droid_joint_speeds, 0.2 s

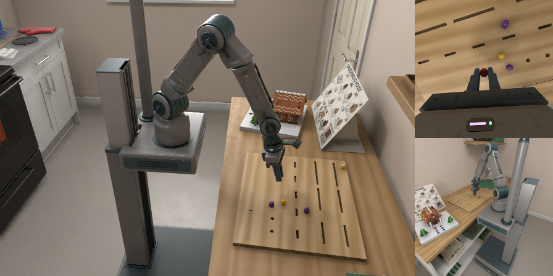R joints 35 30 16 126 -29 12 20, 488 -156 98, 24 -6 -97, -24 -97 0, 18. Torso joints 603. Base. Camera 359 -1272 984, -10 83 -55, 99 11 -1

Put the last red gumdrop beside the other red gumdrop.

[-0.80, -0.25, -0.35, 0.34, 0.05, -0.16, 0.52, 0.86, 0.000, 0.000, 0.000, 0.00]
